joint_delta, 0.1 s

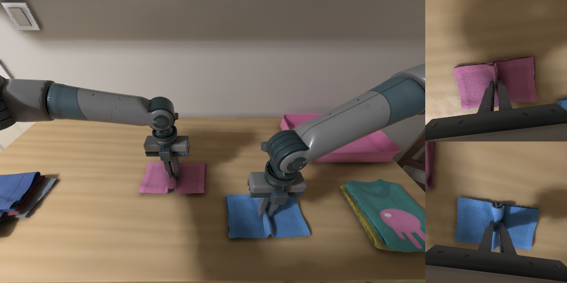R joints 110 33 -126 137 83 -61 99, 412 -157 779, 0 0 -100, 3 -100 0, 15. L joints 97 33 -109 111 90 -74 78, 551 138 778, 0 0 -100, 0 -100 0, 10. Torso joints 581. Base. Head 0 42. Camera 138 0 1313, 74 0 -67, 0 -100 0

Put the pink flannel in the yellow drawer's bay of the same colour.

R497500499499497501500492 L497499499497500501498495 B500500500
